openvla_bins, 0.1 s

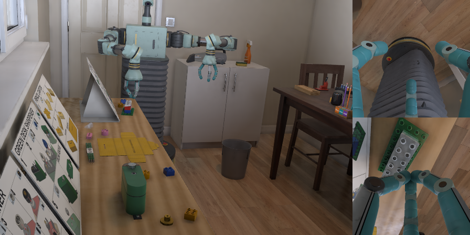R -239 -121 2083, -7 95 29, 100 6 5, 0, tips 0 -9 147, 7 3 148, -7 3 148. L 204 -253 2426, -7 95 29, 2 29 -96, 76, tips 0 46 147, 39 -23 147, -40 -23 146. Base. Camera 598, 7 -95 -29

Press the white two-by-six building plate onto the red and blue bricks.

126 128 127 128 128 128 0 128 128 127 125 126 126 131 127 126 128 128 128 128 128 128 137 128 128 128 128 128 128 128 128 128 128 128 128
